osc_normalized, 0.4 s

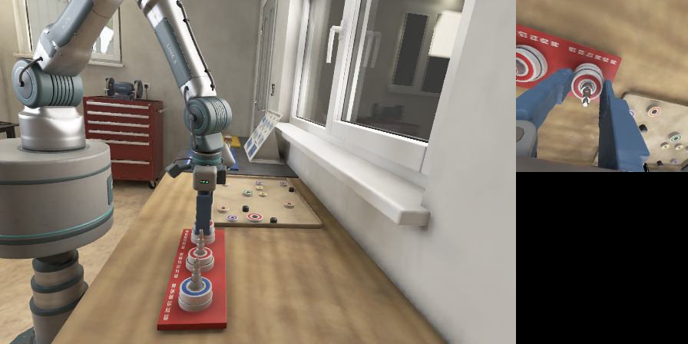R 341 -412 856, 4 9 -99, 39 91 10, 46. Base. Camera 116 -991 1156, 51 81 -27, 86 -51 9

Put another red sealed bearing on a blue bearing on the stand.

[-0.001, 0.001, -0.003, 0.000, 0.000, 0.000, -0.36, 0.000, 0.000, 0.000]
